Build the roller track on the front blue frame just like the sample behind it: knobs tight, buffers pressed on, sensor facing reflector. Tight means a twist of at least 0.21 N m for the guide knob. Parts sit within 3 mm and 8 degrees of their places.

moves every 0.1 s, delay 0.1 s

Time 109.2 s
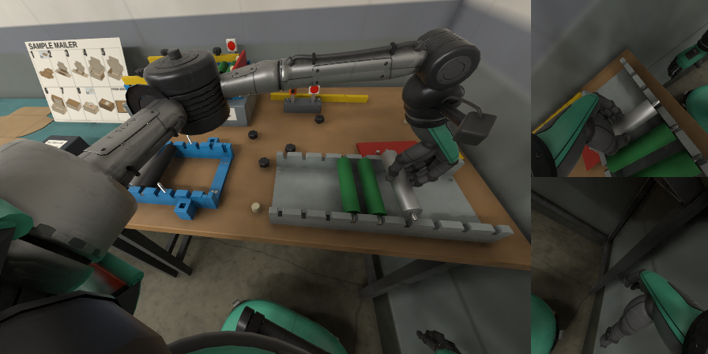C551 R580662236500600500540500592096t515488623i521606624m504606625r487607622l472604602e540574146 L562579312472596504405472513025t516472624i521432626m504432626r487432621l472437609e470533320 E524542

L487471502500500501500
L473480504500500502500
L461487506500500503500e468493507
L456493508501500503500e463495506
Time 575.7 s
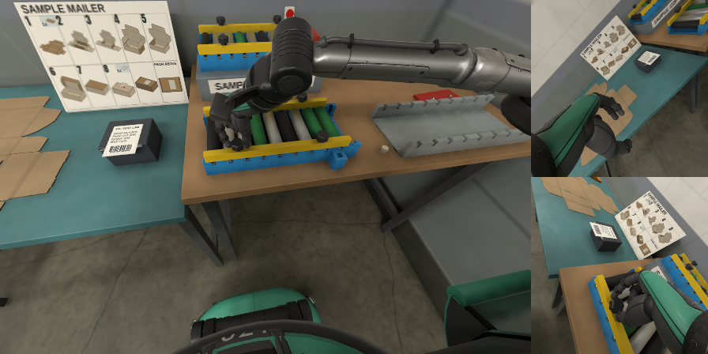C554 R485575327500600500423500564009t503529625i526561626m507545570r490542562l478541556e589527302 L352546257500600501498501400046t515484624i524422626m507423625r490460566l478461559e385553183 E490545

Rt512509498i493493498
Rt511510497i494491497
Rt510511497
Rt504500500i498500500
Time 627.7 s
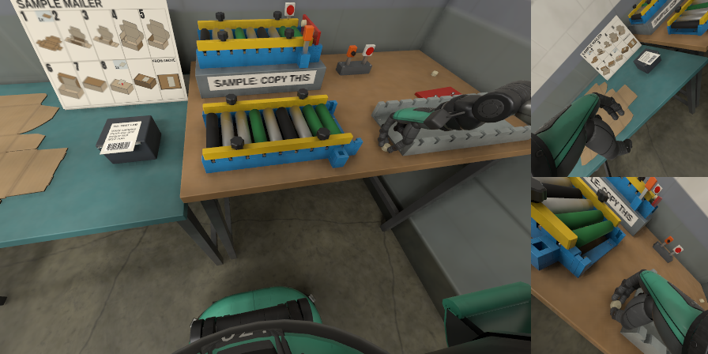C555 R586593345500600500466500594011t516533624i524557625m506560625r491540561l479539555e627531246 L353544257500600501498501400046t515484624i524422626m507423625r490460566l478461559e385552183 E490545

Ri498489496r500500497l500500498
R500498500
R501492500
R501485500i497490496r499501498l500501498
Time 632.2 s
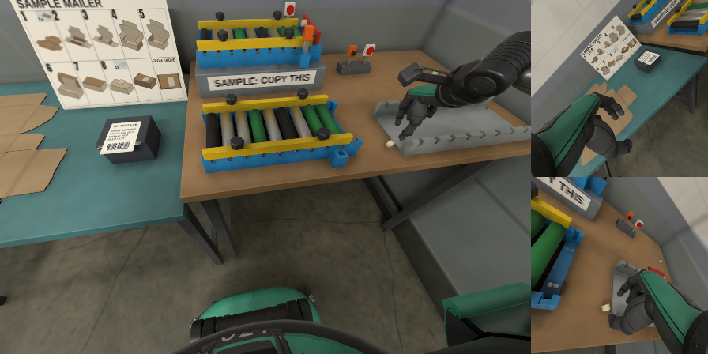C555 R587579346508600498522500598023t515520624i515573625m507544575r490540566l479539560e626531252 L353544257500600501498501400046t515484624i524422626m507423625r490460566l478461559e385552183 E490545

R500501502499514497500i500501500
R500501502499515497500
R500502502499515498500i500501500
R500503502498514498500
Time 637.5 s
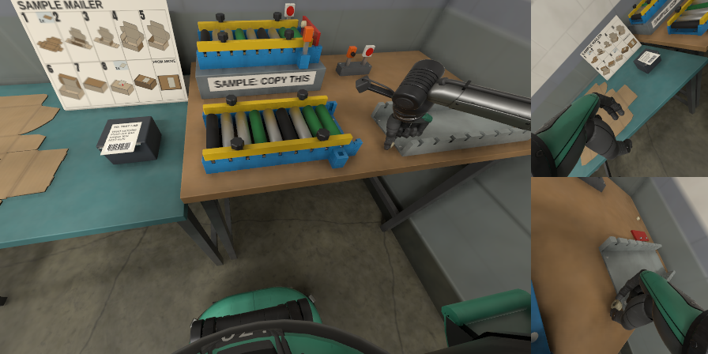C555 R589593348512599488571500570007t515531624i516562625m507544572r490540564l479539558e619534270 L353545257500600501498501400046t515484624i524422626m507423625r490460566l478461559e385552183 E490545

Rt502512497m500500497r500500497l501501498
Rm500500497r500500497l500500498
hold
Rt502510497i502490497m500500497r500500497l500500498
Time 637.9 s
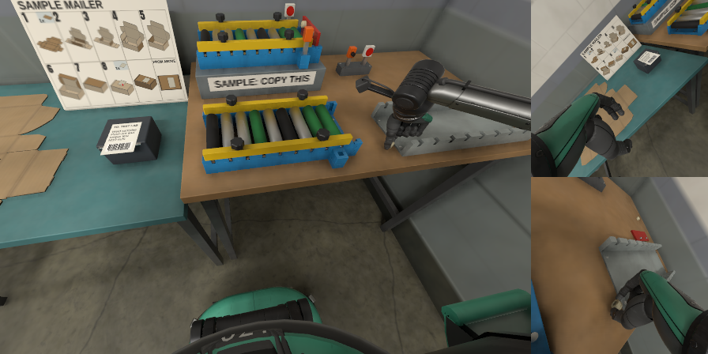C555 R589593348512599488571500570006t515532624i515562626m507544569r490540560l479540555e619534270 L353545257500600501498501400046t515484624i524422626m507423625r490460566l478461559e385552183 E490545

hold
Rm500500497r500501497l500501498
hold
Rt501511497m500500497l500501498
Rm500501498r499501499
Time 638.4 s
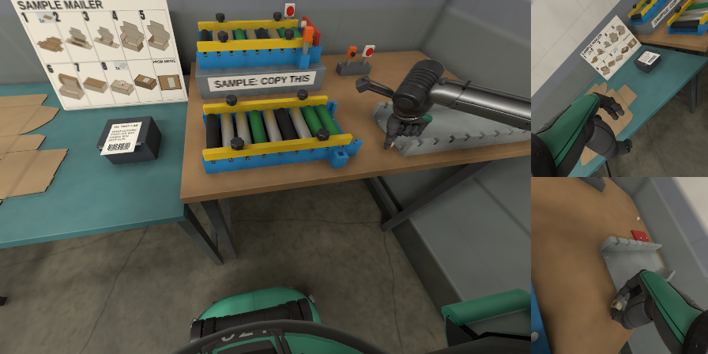C555 R589593348512599488571500570006t515532624i516562626m507544565r490541557l479540552e619534270 L353545257500600501498501400046t515484624i524422626m507423625r490460566l478461559e385552183 E490545

hold
hold
R499499500m500500499r500502499l500501500
R499497500
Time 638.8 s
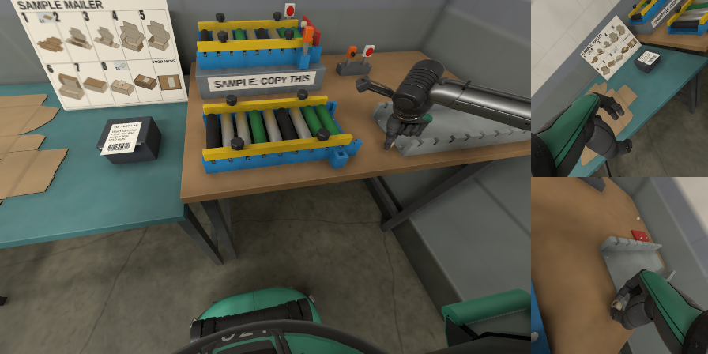C555 R589593348512599488571500570007t515532624i516562626m507545563r490542556l478541551e619534270 L353545257500600501498501400046t515484624i524422626m507423625r490460566l478461559e385552183 E490545

R499494500
R500493501
R499493501
R499492501
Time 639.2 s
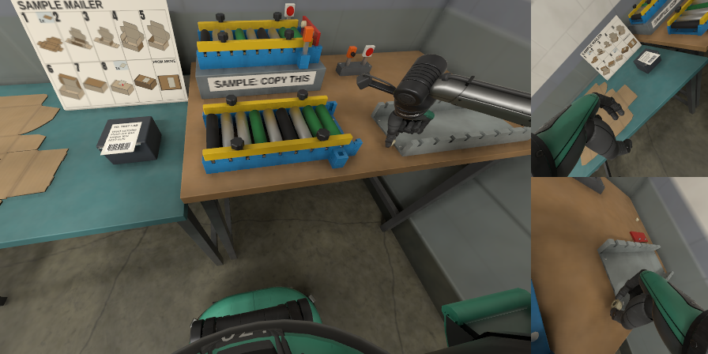C555 R589591348512599488571500570007t515532624i516562626m507545562r490543556l478542551e619534270 L353545257500600501498501400046t515484624i524422626m507423625r490460566l478461559e385552183 E490545

R499492501
R499492501
R499492500
R499493500
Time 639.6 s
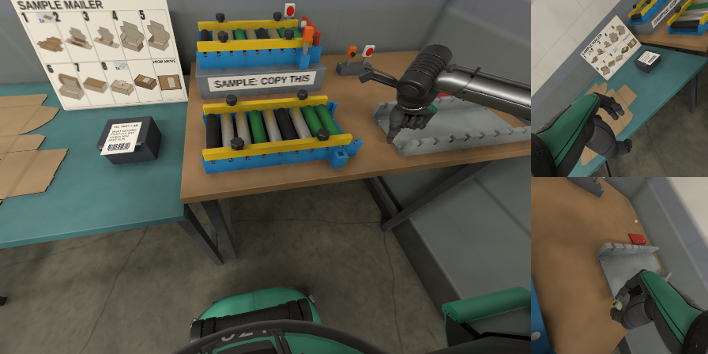C555 R588588349512599488571500570007t515532624i516562626m507545562r490543556l478542551e619534271 L353545257500600501498501400046t515484624i524422626m507423625r490460566l478461559e385552183 E490545

R499496500
R500497500
R500498500t503511497
hold
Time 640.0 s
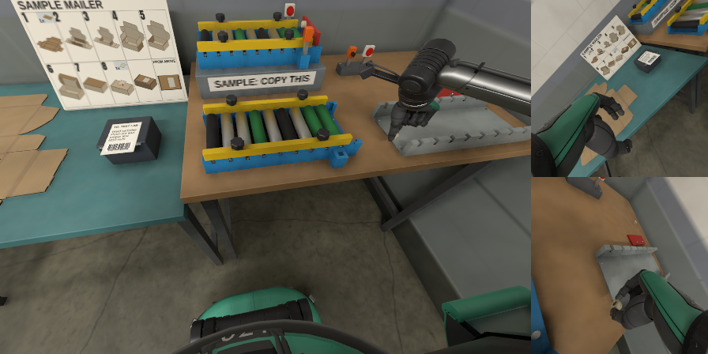C555 R588586349512599488571500570007t515532624i516562626m507545562r490543556l478542551e619533271 L353545257500600501498501400046t515484624i524422626m507423625r490460566l478461559e385552183 E490545

hold
R499499500500497500500
R499498499500494499500
R498498498500491499500
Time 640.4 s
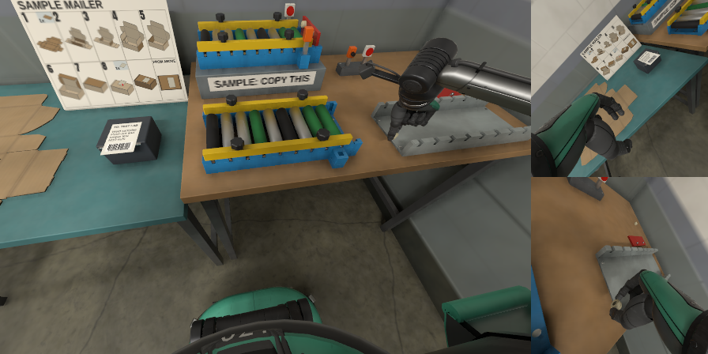C555 R588586349513599488569500573007t516532624i516562625m507545562r490543556l478542551e619533271 L353545257500600501498501400046t515484624i524422626m507423625r490460566l478461559e385552183 E490545

R498497498499488499500
R497496498499486499500
R497496497499485498500
R497497497500485498500
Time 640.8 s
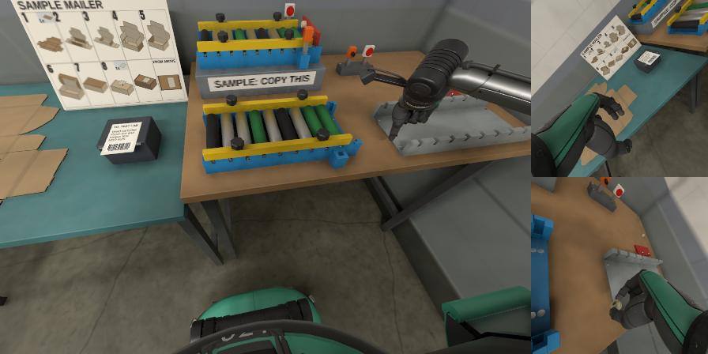C555 R587584348517598490554500584007t516532624i516562625m507545562r490543556l478542551e621533267 L353545257500600501498501400046t515484624i524422626m507423625r490460566l478461559e385552183 E490545

R497497498500485499500
R497497498499485499500
R497498498499485498500
R497498498499485498500
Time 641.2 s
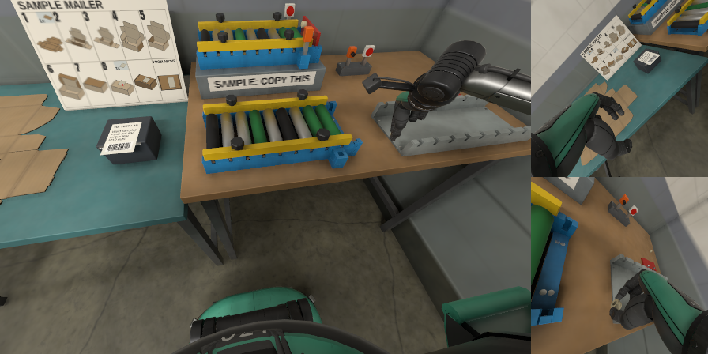C555 R586583347521597493534499594007t516532624i516562625m507545562r490543556l478542551e623532263 L353545257500600501498501400046t515484624i524422626m507423625r490460566l478461559e385552183 E490545

R498498497499485499500
R498498497500485498500
R498498498500486497500
R498498497501487496500
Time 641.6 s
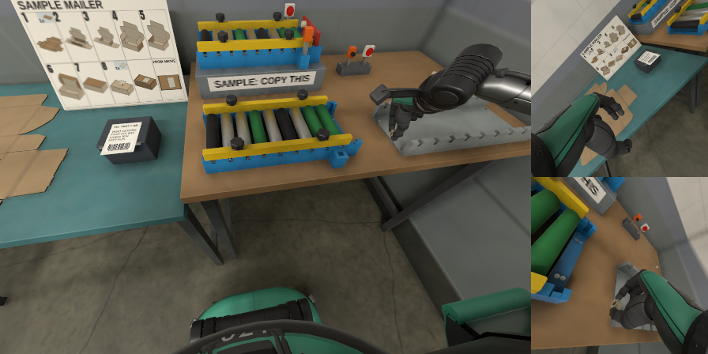C555 R585582346526597498511499599007t516532624i516562625m507545562r490543556l478542551e624531258 L353545257500600501498501400046t515484624i524422626m507423625r490460566l478461559e385552183 E490545

R497498496502486495500
R497499496502486494500
R497499497503487493500
R498499497503487494500t500511497
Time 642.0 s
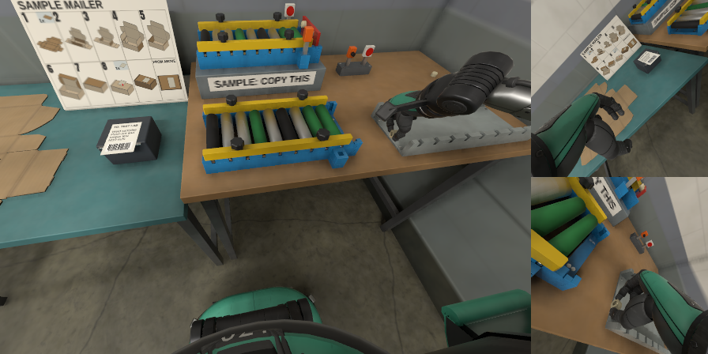C555 R584582345534594506490497599007t516532624i516562625m507545562r490543556l478542551e625531254 L353545257500600501498501400046t515484624i524422626m507423625r490460566l478461559e385552183 E490545

R498500497502487494500e502502489
R498501497502487493500e502502490
R497501496502486493500e503502489
R499499496503486494500
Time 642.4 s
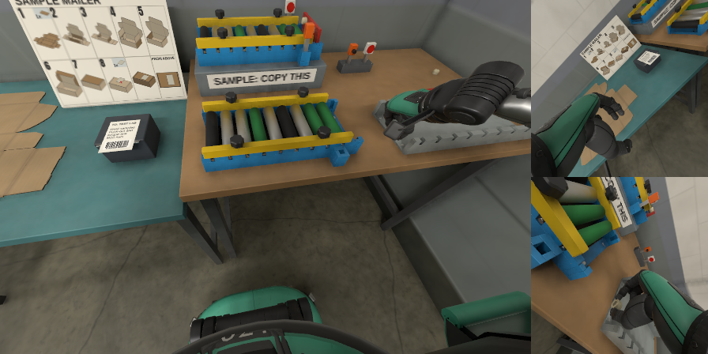C555 R584580344541590517470495595007t515532624i516562625m507545562r490543556l478542551e626530249 L353543256500600501498501400046t515484624i524422626m507423625r490460566l478461559e384552183 E490545

R499501496503487494500
R499502496502487493500
R498501496502487494500
R499501496502487494500
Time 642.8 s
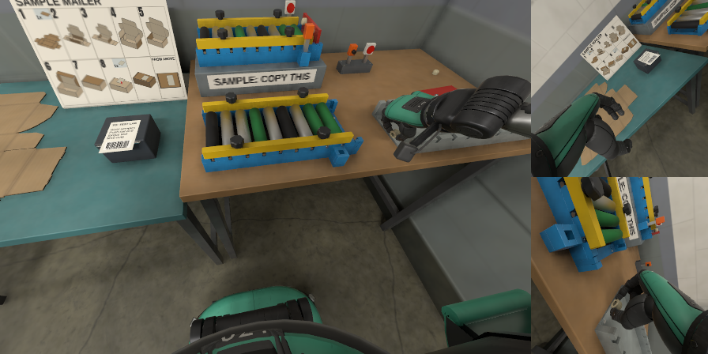C555 R583581343545584529451496587007t515532624i516562625m507545562r490543556l478542551e627530244 L353544256500600501498501400046t515484624i524422626m507423625r490460566l478461559e384552183 E490545

R500502496502487494500
R499502496503486494500
R500503496503487493500
R500504496505488493500e500501488
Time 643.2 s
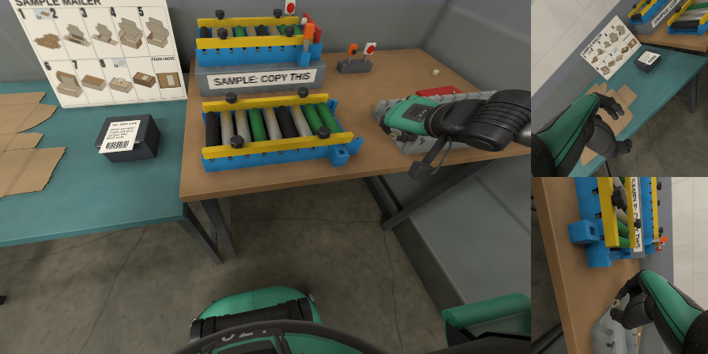C555 R583581342545579542434498575007t515532624i516562625m507545562r490543556l478542551e627528238 L353544256500600501498501400046t515484624i524422626m507423625r490460566l478461559e384552183 E490545

R499504496508490493500
R499504496510491494500
R499507495510491493500t503511497i501491497
R499505497510491493500
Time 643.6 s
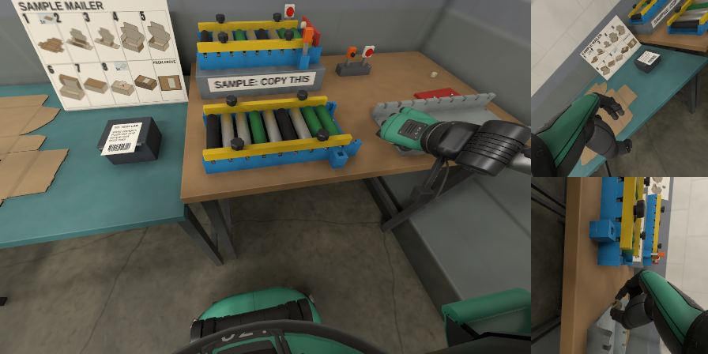C555 R582584341546568558423498564007t515532624i516562625m507545562r490543556l478542551e627530234 L353545257500600501498501400046t515484624i524422626m507423625r490460566l478461559e385553183 E490545

R499505497510491493500
R500506497510492493500
R501507497511492494500
R501507497511491494500
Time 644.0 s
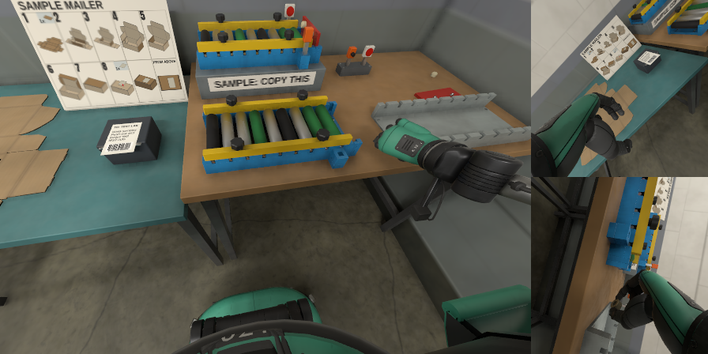C555 R582586340544553573415497553007t517532624i516562625m507545562r490543556l478542551e627531228 L353545257500600501498501400046t515484624i524422626m507423625r490460566l478461559e385552183 E490545

R501507496510491493500
R501507497509492493500
R501505498508493494500t500511497
R500504499506495496500
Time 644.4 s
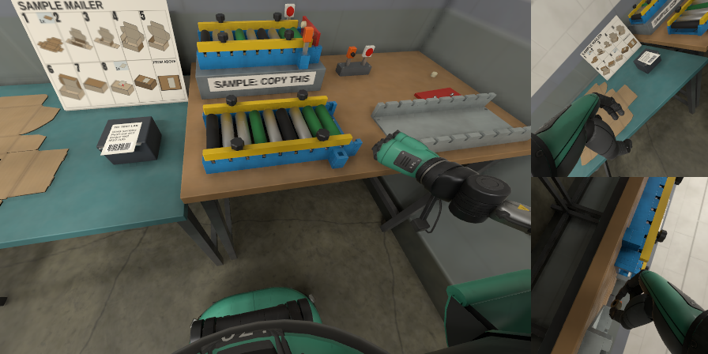C555 R582589340539537584409499542007t517532624i516562625m507545562r490543556l478542551e625537222 L353545257500600501498501400046t515484624i524422626m507423625r490460566l478461559e385552183 E490545

R500503499504496498500
R500501500502498499500
hold
hold
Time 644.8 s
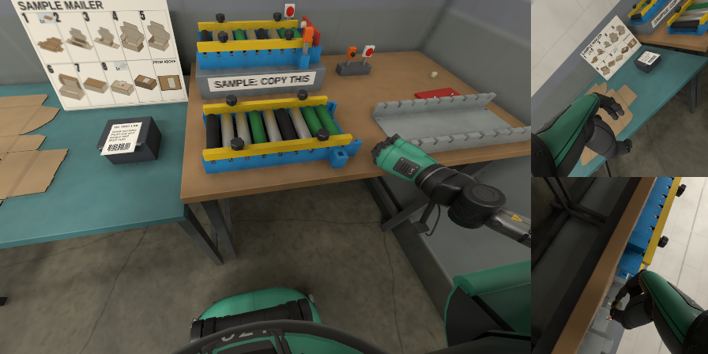C555 R582589339536532588407500538006t516532624i516562625m507545562r490543556l478542551e624543218 L353545257500600501498501400046t515484624i524422626m507423625r490460566l478461559e385552183 E490545

hold
R500503500
R500507499
R500509499
R500508500
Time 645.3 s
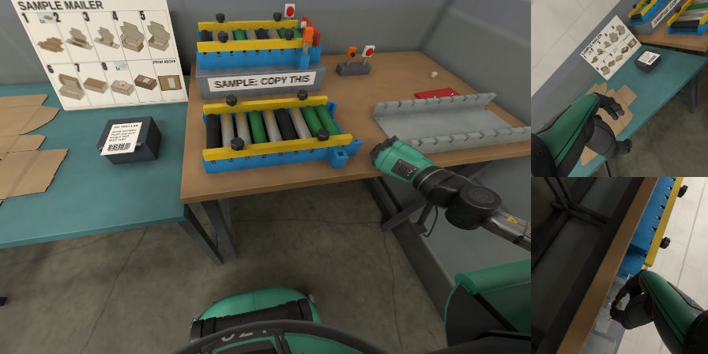C555 R582591339536532588407500538006t516532624i516562625m507545562r490543556l478542551e624544218 L353545257500600501498501400046t515484624i524422626m507423625r490460566l478461559e385552183 E490545

R500505500500500499500
hold
hold
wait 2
R501501500
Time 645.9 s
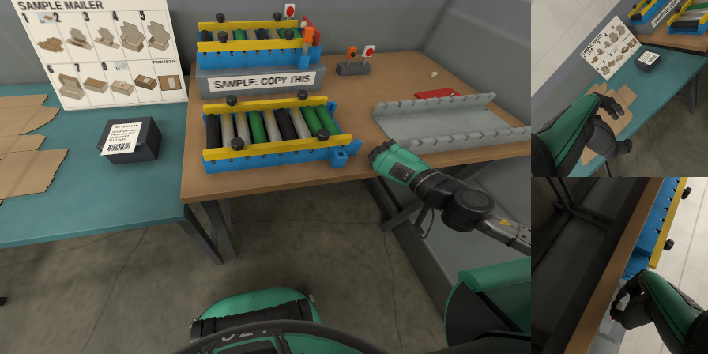C555 R582593339536531588407500538006t516532624i516562625m507545562r490543556l478542551e623546218 L353545257500600501498501400046t515484624i524422626m507423625r490460566l478461559e385552183 E490545

hold
R500501500
R500501500
R500501500
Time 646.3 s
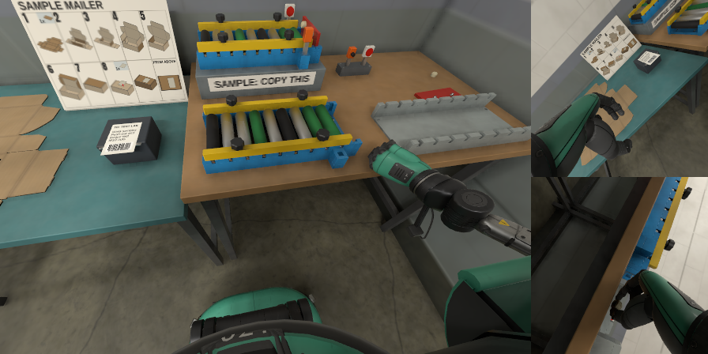C555 R582594339536531588407500538006t516532624i516562625m507545562r490543556l478542551e623546218 L353545257500600501498501400046t515484624i524422626m507423625r490460566l478461559e385552183 E490545

R500501500
R500502501
hold
R500501500
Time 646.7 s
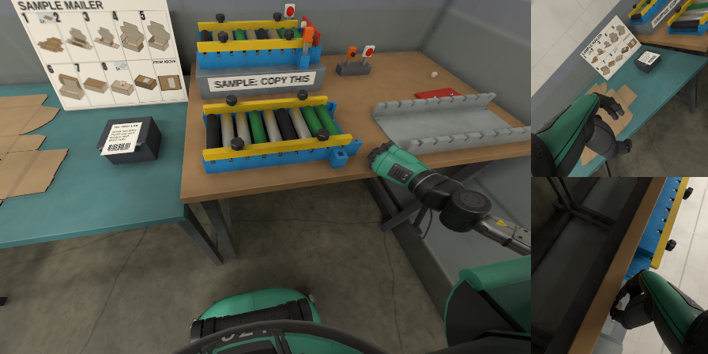C555 R582595340536531588407500538006t516532624i516562625m507545562r490543556l478542551e623547219 L353545257500600501498501400046t515484624i524422626m507423625r490460566l478461559e385552183 E490545

R500501500
R500502500
hold
hold
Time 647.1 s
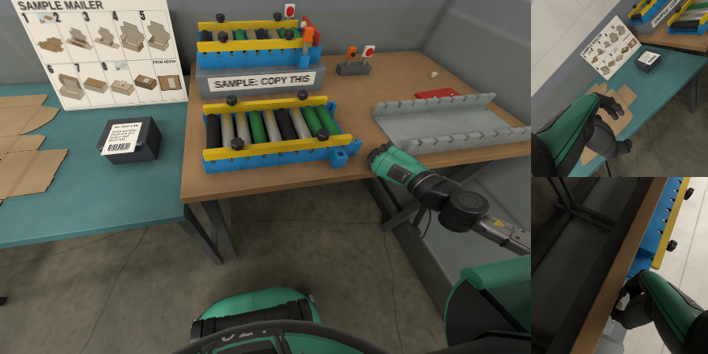C555 R582595340536531588407500538006t516532624i516562625m507545562r490543556l478542551e623548219 L353545257500600501498501400046t515484624i524422626m507423625r490460566l478461559e385552183 E490545

hold
hold
hold
hold
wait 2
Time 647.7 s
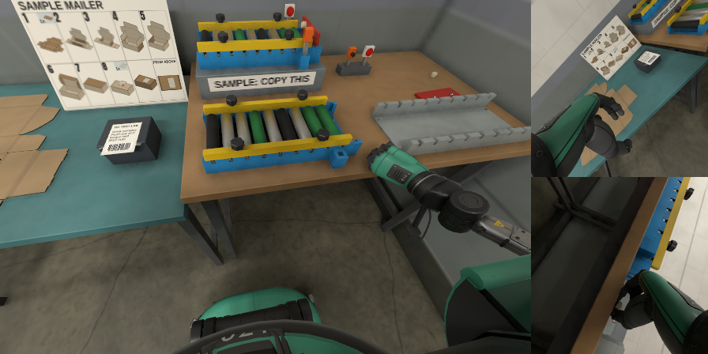C555 R582595339536531588407500538006t515532624i516562625m507545562r490543556l478542551e623548219 L353545257500600501498501400046t515484624i524422626m507423625r490460566l478461559e385552183 E490545

hold
Rt500506499i500495499
Rt500499500i500499500
Ri500501500
Rt500499500i500501500
